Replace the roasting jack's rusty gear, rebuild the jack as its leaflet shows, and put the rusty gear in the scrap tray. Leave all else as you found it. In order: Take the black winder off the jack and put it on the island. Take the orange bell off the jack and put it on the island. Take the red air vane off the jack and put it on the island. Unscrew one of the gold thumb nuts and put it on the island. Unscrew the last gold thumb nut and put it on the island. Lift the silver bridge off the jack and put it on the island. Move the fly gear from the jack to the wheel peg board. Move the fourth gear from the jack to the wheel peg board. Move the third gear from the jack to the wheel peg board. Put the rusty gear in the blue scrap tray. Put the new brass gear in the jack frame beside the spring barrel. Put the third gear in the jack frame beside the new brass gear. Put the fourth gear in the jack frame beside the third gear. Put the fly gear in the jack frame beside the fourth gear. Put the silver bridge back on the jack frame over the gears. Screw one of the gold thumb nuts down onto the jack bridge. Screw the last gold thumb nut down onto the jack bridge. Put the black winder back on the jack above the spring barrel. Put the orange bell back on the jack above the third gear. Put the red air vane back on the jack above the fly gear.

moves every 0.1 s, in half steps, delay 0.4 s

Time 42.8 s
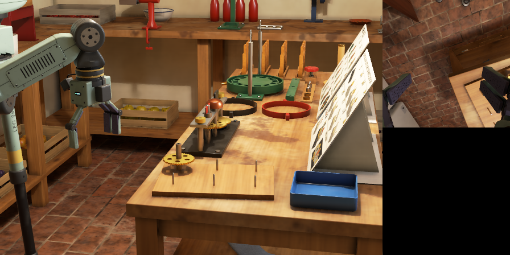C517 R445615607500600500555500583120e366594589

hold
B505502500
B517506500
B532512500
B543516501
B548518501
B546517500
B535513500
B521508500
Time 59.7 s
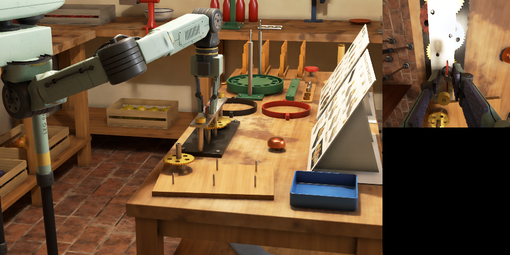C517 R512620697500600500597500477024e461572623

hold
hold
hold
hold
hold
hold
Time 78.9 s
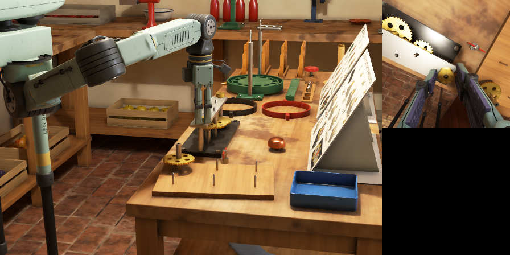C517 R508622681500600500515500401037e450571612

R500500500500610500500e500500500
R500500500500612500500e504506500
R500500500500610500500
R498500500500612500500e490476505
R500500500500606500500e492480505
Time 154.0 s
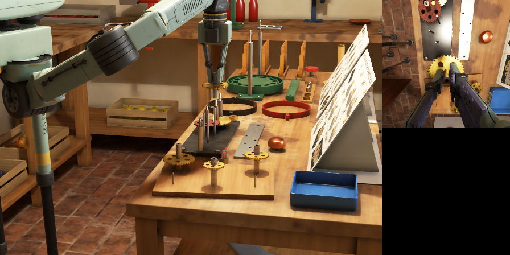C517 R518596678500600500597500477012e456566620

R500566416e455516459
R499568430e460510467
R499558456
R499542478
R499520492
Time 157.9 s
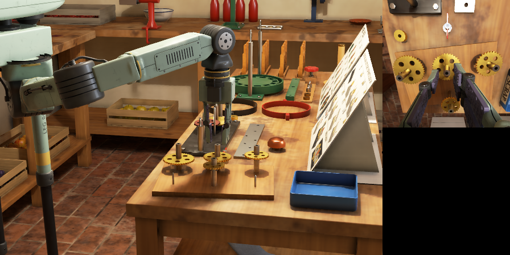C517 R518622642500600500597500477029e440580599

R509476604
R505482604
R501486606
R497490604
R493492607
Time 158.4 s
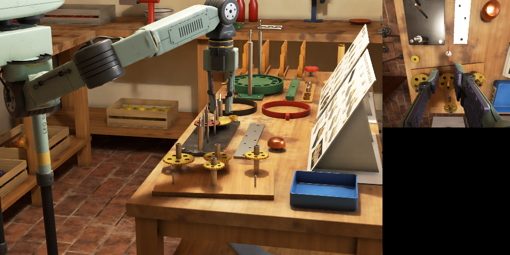C517 R521609664500600500597500477029e450571611

R489496607
R485502603
R481508604
R479518600
R474532596
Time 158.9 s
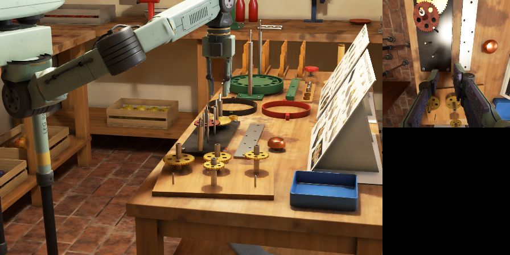C517 R520605692500600500597500477029e461567626

R477552576
R482574553
R490582529
R495576510
R498564502
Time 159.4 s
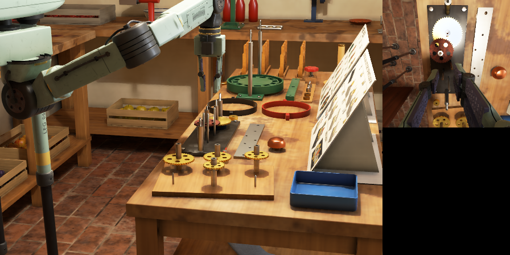C517 R514611719500600500597500477029e468566642

R500548498
R500530500
hold
hold
hold
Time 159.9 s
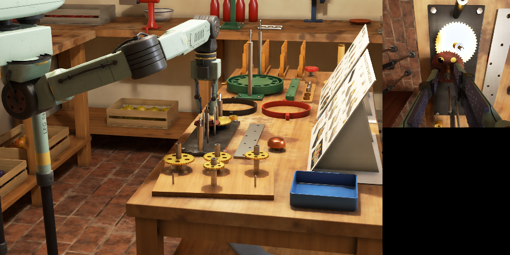C517 R512630724500600500597500477029e473574644

R500500498500500500472
hold
hold
hold
hold
hold
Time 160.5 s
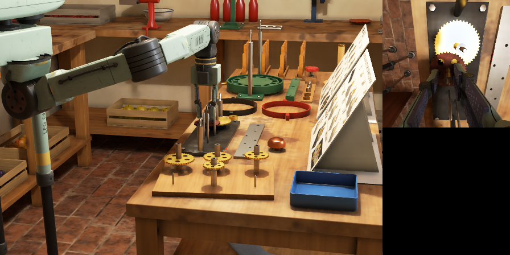C517 R512633724500600500597500477028e473576643

hold
hold
R498482500
R498454500
R498426500
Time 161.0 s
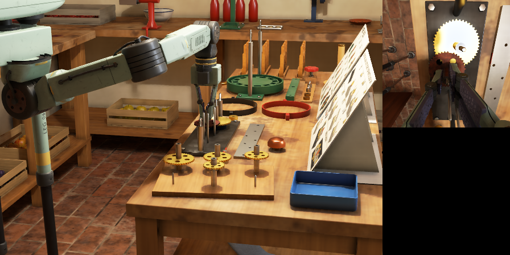C517 R513633724500600500597500477013e473576643

R498414502
R500408500
R500408498500500498500
R511410485498500494500
R528416464495500488500
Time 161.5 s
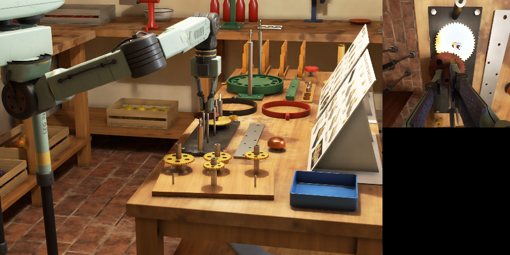C517 R513624724500600500597500477013e472572644

R542436443495500486500
R553456422495500486500
R556480414495500488500
R560492406495500486500
R556502406495500486500
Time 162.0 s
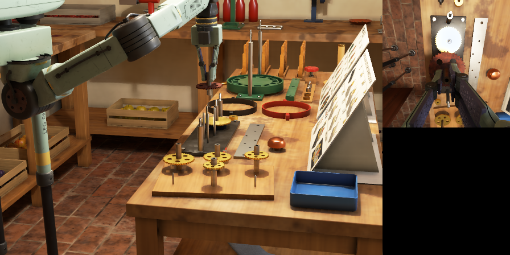C517 R515601721504600499597496477013e468562646

R552506406493500486500e493530452
R550510406493500486500e495536454
R552514404495500486500
R548516407495500486500
R546516407495500486500
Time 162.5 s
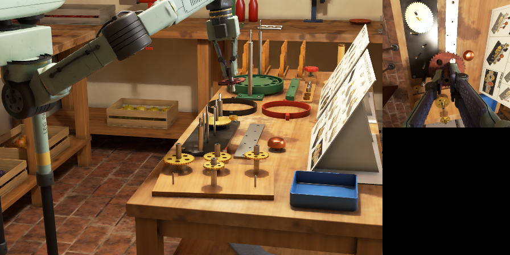C517 R530595698516599495596483478013e462560636

R546518407495500484500
R546520405495500484500
R542522405495500486500
R540522405495500486500
R540524405495500486500
